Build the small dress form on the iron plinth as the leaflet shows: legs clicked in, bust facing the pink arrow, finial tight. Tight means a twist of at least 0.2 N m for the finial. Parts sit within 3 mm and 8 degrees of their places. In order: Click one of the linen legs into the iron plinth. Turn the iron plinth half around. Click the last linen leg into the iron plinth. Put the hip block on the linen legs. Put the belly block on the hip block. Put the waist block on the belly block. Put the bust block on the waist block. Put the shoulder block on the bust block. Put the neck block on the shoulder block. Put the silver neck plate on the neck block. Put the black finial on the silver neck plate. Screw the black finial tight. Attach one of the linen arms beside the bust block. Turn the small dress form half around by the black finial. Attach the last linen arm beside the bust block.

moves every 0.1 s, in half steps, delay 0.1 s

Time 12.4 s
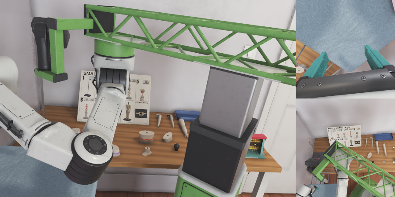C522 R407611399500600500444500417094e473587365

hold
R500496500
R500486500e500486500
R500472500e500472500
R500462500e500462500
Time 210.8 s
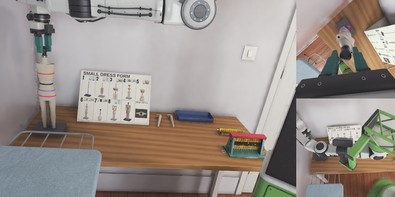C522 R386566520500600500534500594038e446508463

R500500500500392500500
R500500498500390500500e500500498
R500498500500390500500
R500496500500390500500
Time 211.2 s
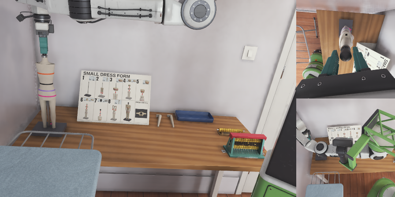C522 R386566520500600500459500591038e446508462

R502500500500388500500e498500502
R500500500500388500500
R500498500500390500500
R500500500500390498500e502496500
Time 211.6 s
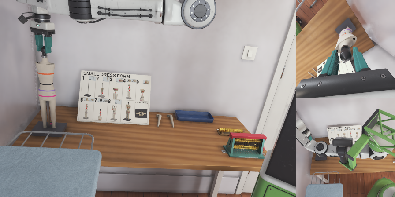C522 R386566520500600500405500531038e446509462

R500500500500390500500
R500498500500388500500
R502498500500388500500
R502500500500390500500
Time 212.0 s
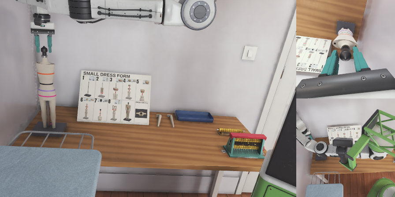C522 R386566520500600500413500451038e446509463

R500498500500390500500e502500498
R500500500500390500500
R500498500500388500500
R502500500500388498500e502500500
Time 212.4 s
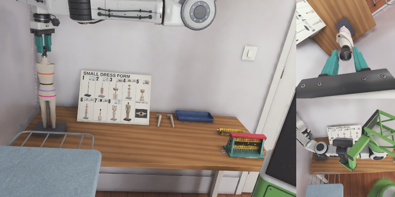C522 R386566520500600500476500403038e446509463

R502498500502390500500
R500498500500390500500
R500500500500390500500
R500500500500390500500e500498500
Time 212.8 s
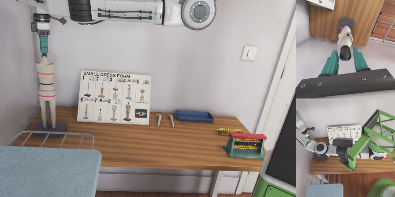C522 R386566520500600500555500416038e446510463

R500500498500388500500
R500498498500388500500
R502500502500390500500
R502500502500390500500e502502498
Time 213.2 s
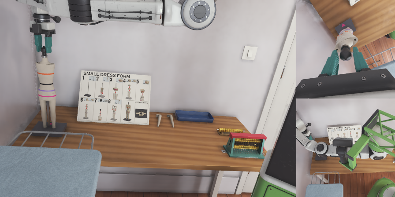C522 R386566520500600500599500483038e446510463

R500500500500388500500
R500498498500396500500
R500498500500436500500
R500498500500476500500
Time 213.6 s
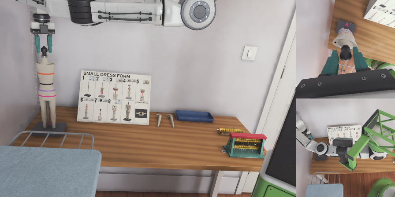C522 R386566520500600500583500556038e446511463

hold
R502500500500500500462
hold
hold
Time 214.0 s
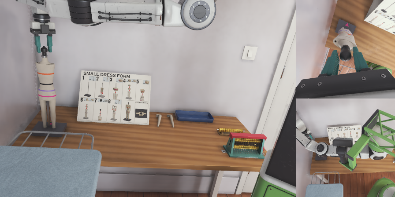C522 R387566520500600500580500560038e446511463

R500500500
hold
hold
R500500500
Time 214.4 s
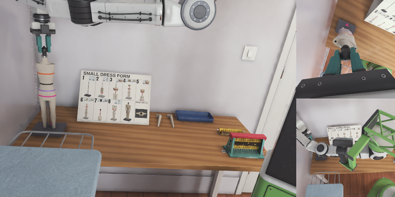C522 R386566520500600500580500560026e446511463

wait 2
R500500500500546500500e502494496
R500500500500592500500
R500500500500610500500
R500500500500610500500
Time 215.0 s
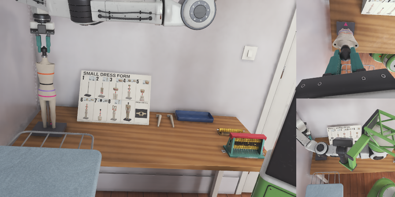C522 R386566520500600500598500521026e446511463

R500500500500610500500e502496496
R500500500502612500500
R500500500502612500500
R502500500500610500500e500496498
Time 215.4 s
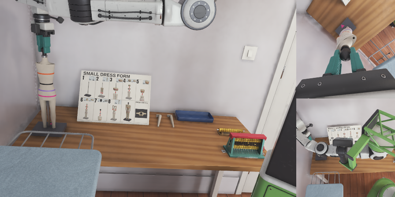C522 R386566520500600500582500442026e446510463

R502500500500610500500
R502500500500612500500
R502500500500612500500e500494498
R502500500500612500500
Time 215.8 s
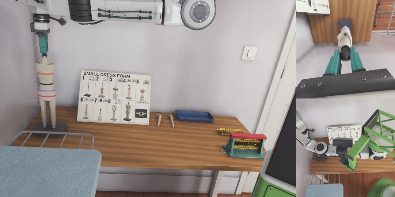C522 R386566520500600500513500401026e446510463

R502500500502610500500
R502500500502610500500
R502500500500612500500
R502500500500612500500e502494494
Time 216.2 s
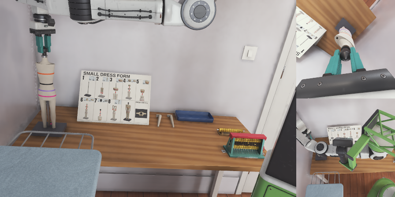C522 R386566520500600500445500417026e446509463

R502500500502612500500
R502498498500610500500
R502498500500610500500
R502498500500612500500
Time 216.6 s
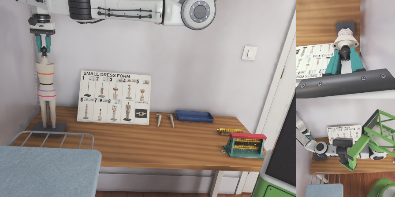C522 R386566520500600500400500494026e446509462

R500498500500612500500e502494498
R500498500500610500500
R500498500500610500500
R500498500500612500500
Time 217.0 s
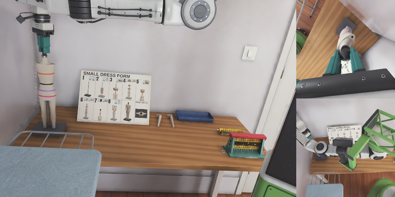C522 R386566520500600500428500569026e446508463

R500498500500612500500e502496498
R500498500500610500500
R500498500500610500500
R500498500500604502515e500496496
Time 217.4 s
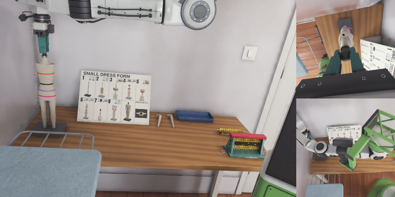C522 R387566520500600500501500600026e446508463

R500498500500566502512
R500498500500524500500
hold
hold
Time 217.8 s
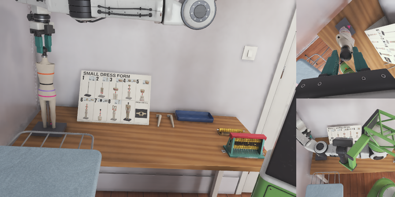C522 R386566520500600500540500592038e446508463

hold
R502500500500492500500
R500500500500454500500
R500500500500414500500
R500500500500394500500e502498496
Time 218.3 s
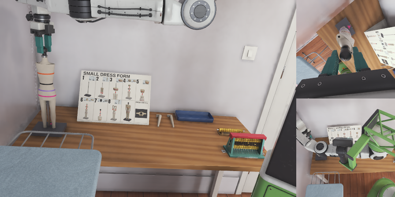C522 R386566520500600500527500596038e446508463

R502500498500390500500
R500498498500388500500
R500498500500388500500
R502498500500390500500e498498502
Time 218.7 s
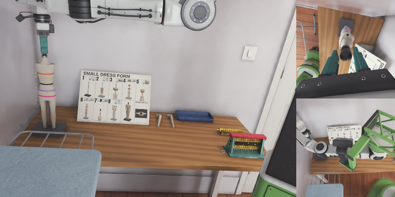C522 R386566520500600500449500586038e446508462

R502500500500390500500
R500500500500390500500
R500500500500388498500
R500498500500388500500e498496504
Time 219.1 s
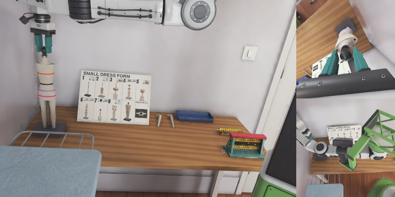C522 R387566520500600500402500522038e446509462

R500498500500390500500
R500498500500390500500
R502500500500390500500
R502500500500390500500e500498498
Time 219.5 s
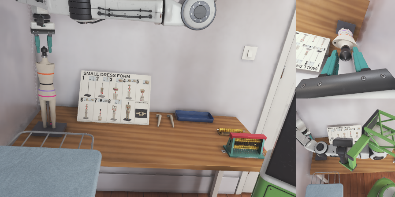C522 R386566520500600500418500443038e446509463

R500500500500388500500
R498498500500388500500
R500498500502390500500
R502498498500390500500e500500498
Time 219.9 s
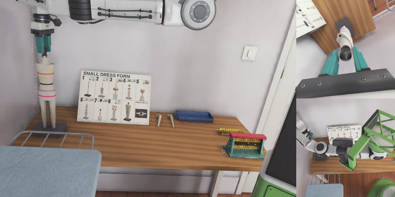C522 R386566520500600500486500401038e446509463

R502500500500388500500
R500500502500388500500
R500500500500390500500e502500498
R502498500500390500500
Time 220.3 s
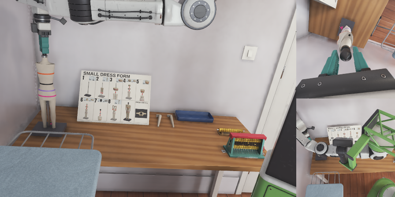C522 R386566520500600500555500416038e446510463

R502498498500390500500
R500500500502388500500
R500500500502388500500e498498500
R500500500500390500500
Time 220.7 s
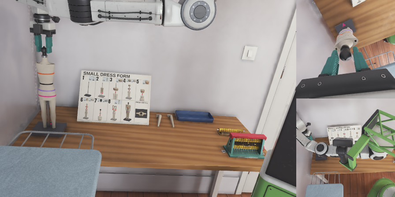C522 R387566520500600500600500493038e446511463

R500498500500398500500
R502500500500434500500
hold
hold
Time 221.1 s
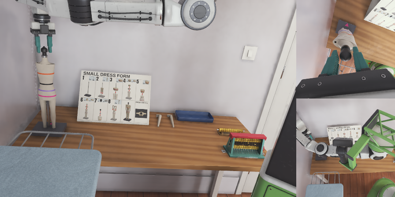C522 R387566520500600500582500558038e446511463

R500500500500500500462
hold
R500500500
R500500500
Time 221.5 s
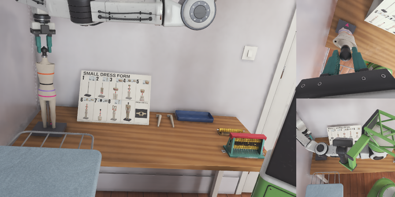C522 R387566520500600500580500559034e446511463

hold
hold
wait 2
R500500500500546500500
R500500500500592500500
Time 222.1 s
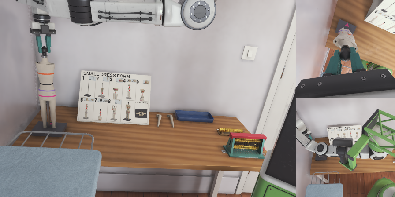C522 R386566520500600500580500559026e446511463

R500500500500610500500e500496500
R500500500500610500500
R500500500500610500500
R500500500500612500500e500496500
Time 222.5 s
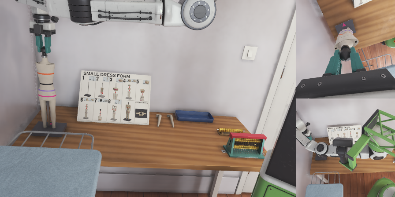C522 R386566520500600500598500480026e446511463

R502500500500612500500
R502500500500610500500
R502500500500610500500e500494498
R502500500500612500500
